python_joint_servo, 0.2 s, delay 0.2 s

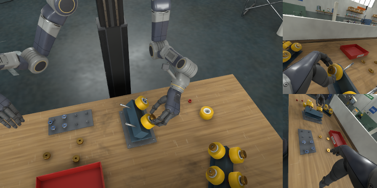R joints 69 44 -19 76 56 -113 -74, 389 -492 153, 0 0 -100, 71 70 0, 96, tips 15 -12 123, 21 106 124, 4 106 125, -13 107 122, -28 104 102. L joints -4 14 8 95 42 -69 5, 524 57 127, -1 -71 -71, -100 7 -7, 38, tips 15 -20 124, 23 -73 126, 6 -74 125, -10 -40 66, -21 -39 60. Torso joints 665. Base. Camera 1010 -122 870, -63 16 -76, 25 97 0
right.servo_j([1.212, 0.762, -0.338, 1.332, 0.977, -1.980, -1.300])
right.gripper.move(0.096)
right.move_thumb(0.015, -0.012, 0.123)
right.move_index(0.021, 0.106, 0.124)
right.move_middle(0.004, 0.106, 0.125)
right.move_ring(-0.013, 0.107, 0.122)
right.move_little(-0.028, 0.104, 0.102)
left.servo_j([-0.076, 0.252, 0.138, 1.650, 0.731, -1.210, 0.093])
left.gripper.move(0.038)
left.move_thumb(0.015, -0.020, 0.124)
left.move_index(0.023, -0.073, 0.126)
left.move_middle(0.006, -0.074, 0.125)
left.move_ring(-0.010, -0.040, 0.066)
left.move_little(-0.021, -0.039, 0.060)
torso.move(0.665)
base.move(0.000, 0.000, 0.000)

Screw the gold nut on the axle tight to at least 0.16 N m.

left.servo_j([-0.208, 0.387, 0.105, 1.690, 0.233, -1.517, 0.990])
left.move_little(-0.021, -0.040, 0.060)
